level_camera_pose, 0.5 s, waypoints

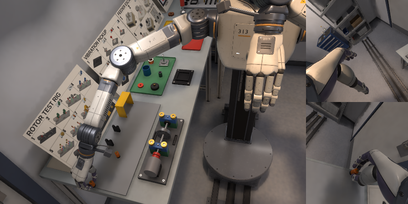R -401 909 442, 0 100 -1, -54 -1 -84, 16, tips 15 31 124, 24 62 125, 6 62 125, -10 41 66, -21 39 59. L 172 462 439, 0 100 0, 30 0 95, 96, tips 15 12 123, 21 -106 124, 4 -106 125, -13 -107 122, -28 -104 102. Base. Camera 948, -12 73 68, 99 16 0
R400727361500600499446499416016t500500500i500500500m500500500r500500500l500500500 L543615360500600500530500595096t500500500i500500500m500500500r500500500l500500500 B500500500

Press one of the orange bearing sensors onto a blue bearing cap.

R400727361500600499446499416000t500508499i499494499m500494499
